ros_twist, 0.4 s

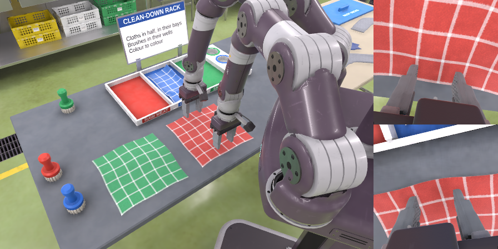R 436 -241 34, 0 0 -100, -56 -83 0, 50. L 279 -131 35, 0 0 -100, -57 -82 0, 50. Base. Camera 163 530 758, 26 -67 -70, -93 -36 1

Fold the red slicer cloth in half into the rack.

right_twist: {linear: {x: 0.001, y: 0.000, z: -0.037}, angular: {x: 0.00, y: 0.00, z: 0.00}}
right_gripper: {position: 0.050}
left_twist: {linear: {x: 0.004, y: 0.000, z: -0.038}, angular: {x: 0.00, y: 0.00, z: 0.00}}
left_gripper: {position: 0.050}
cmd_vel: {linear: {x: 0.000, y: 0.000}, angular: {z: 0.000}}
